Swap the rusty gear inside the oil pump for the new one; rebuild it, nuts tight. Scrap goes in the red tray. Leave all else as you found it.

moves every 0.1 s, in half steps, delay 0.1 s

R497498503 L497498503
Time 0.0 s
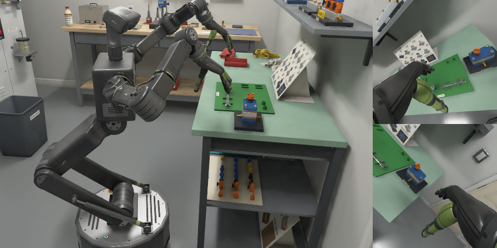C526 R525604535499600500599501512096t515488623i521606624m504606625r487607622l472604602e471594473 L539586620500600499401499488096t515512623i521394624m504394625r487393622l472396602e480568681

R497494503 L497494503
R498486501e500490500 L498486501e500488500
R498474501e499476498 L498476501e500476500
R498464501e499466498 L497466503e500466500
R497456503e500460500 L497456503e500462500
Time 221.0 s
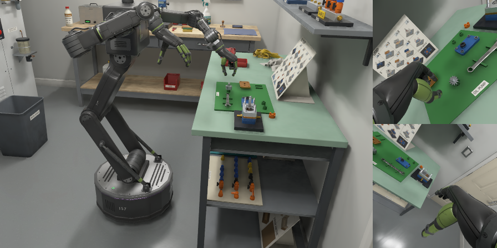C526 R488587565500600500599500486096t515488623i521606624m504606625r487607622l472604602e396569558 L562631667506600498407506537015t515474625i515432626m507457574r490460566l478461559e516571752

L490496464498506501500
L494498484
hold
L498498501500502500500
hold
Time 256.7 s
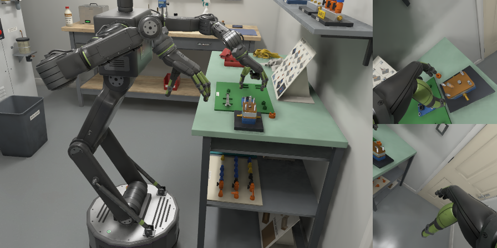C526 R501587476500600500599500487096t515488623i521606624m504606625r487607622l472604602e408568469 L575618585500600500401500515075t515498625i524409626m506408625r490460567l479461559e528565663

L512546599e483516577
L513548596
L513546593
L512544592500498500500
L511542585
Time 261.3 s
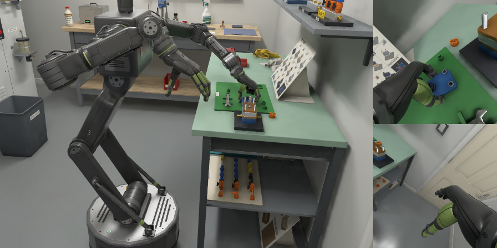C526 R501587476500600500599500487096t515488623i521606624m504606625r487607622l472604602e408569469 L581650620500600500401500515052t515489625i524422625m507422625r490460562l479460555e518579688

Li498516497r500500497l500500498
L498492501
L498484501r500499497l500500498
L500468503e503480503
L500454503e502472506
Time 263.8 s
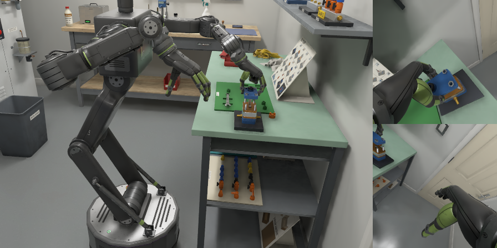C526 R501587476500600500599500487096t515488623i521606624m504606625r487607622l472604602e408569469 L572619570500600500401500514052t516489624i524422625m507422625r490458556l478458551e529565650

hold
hold
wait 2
L501502502497502500500
L503508500
L501510502500502500500
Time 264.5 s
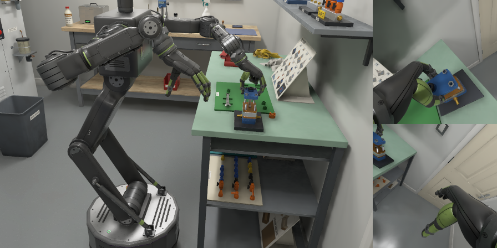C526 R501587476500600500599500487096t515488623i521606624m504606625r487607622l472604602e408569469 L573620570500600499401500515052t516489624i524422625m507422625r490458556l478458551e529566650

L498508501
L498508501
L497510503
L497510503
L498510504
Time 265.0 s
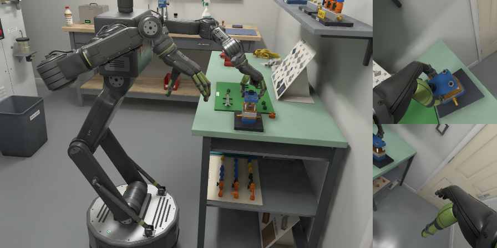C526 R501587476500600500599500487096t515488623i521606624m504606625r487607622l472604602e408569469 L573624570500600499401500516052t516489624i524422625m507422625r490458556l478458551e529568650

L500510503
L498510501
L498506501
L498504501
hold
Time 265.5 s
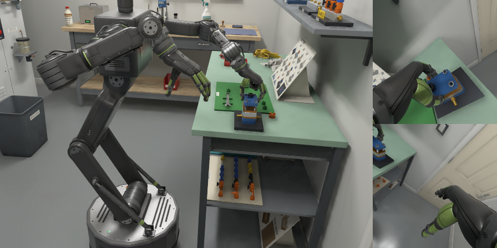C526 R501587476500600500599500487096t515488623i521606624m504606625r487607622l472604602e408569469 L573627570500600499401500515052t516489624i524422625m507422625r490458556l478458551e529570650

hold
hold
hold
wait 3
L497502500
L497506500
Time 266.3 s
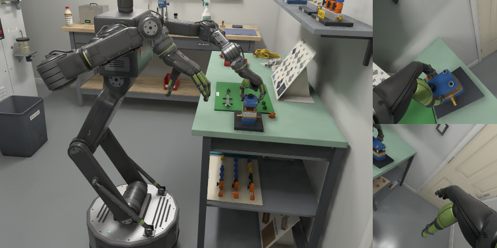C526 R501587476500600500599500487096t515488623i521606624m504606625r487607622l472604602e408569469 L573628570500600499401500515052t516489624i524422625m507422625r490458556l478458551e529570650

L498508501
L498506501
L498506501
L498504501
L498502501
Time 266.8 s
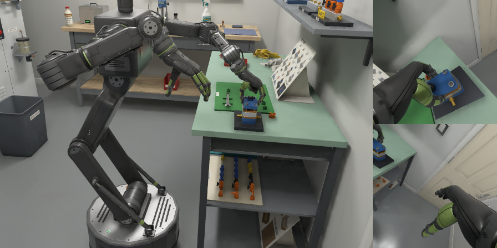C526 R501587476500600500599500487096t515488623i521606624m504606625r487607622l472604602e408569469 L573630570500600499401500515052t516489624i524422625m507422625r490458556l478458551e528572649

hold
hold
L498500501
L498504501
L498506501
L498506501
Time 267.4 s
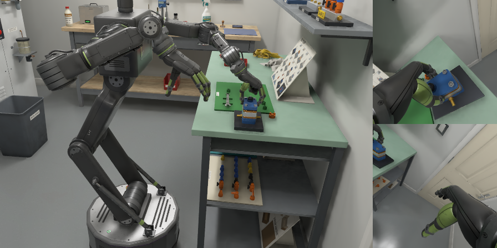C526 R501587476500600500599500487096t515488623i521606624m504606625r487607622l472604602e408569469 L573632570500600499401500515052t516490624i524422625m507423625r490458556l478458551e528573649

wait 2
Lt501475497i499511499m499512497r500499500
Lt500492500i500504500m500504499
Lt500501500i500499500m500499500r500501500
Lt500503500i500497500m500497500r500501500
L497500503t500504500i500495500m500495500
Lt500510500i500487500m500486500r500500503l500501501
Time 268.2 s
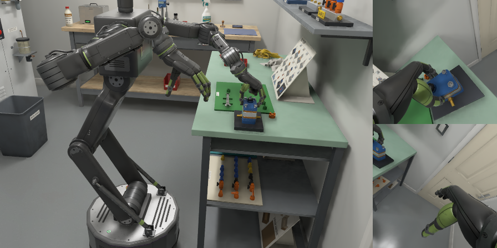C526 R501587476500600500599500487096t515488623i521606624m504606625r487607622l472604602e408569469 L573632570500600499401500515057t515492624i524421625m507421625r490458556l478458551e528573649

Lt500507500i500489500m500489500r500501504l501502505
Lt500503500r500501507l500501504
Lt500499500i500499500l500501503
Lt500498500r500500504l500500502
Lr500500502
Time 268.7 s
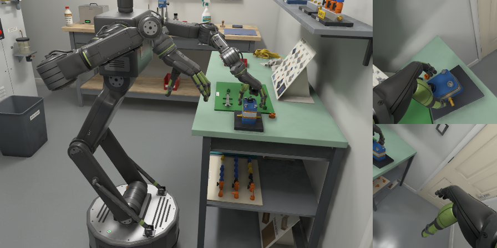C526 R501587476500600500599500487096t515488623i521606624m504606625r487607622l472604602e408569469 L573632570500600499401500516076t515499625i524409626m507409625r490460563l478460555e528573649

Lr500500502l501500502
hold
L498494501l500500502
L498480501e502486496
L498464501e503474497
L497462503l501501501
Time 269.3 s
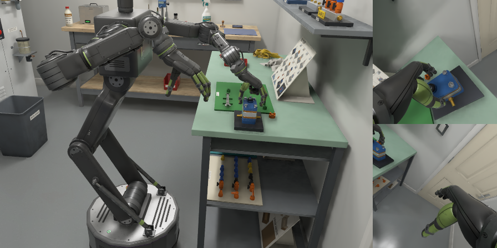C526 R501587476500600500599500487096t515488623i521606624m504606625r487607622l472604602e408569469 L573629570500600499401500515074t515498625i524409626m507408625r490460566l478460559e529570649

L497468503
L498482504
L500492503
hold
hold
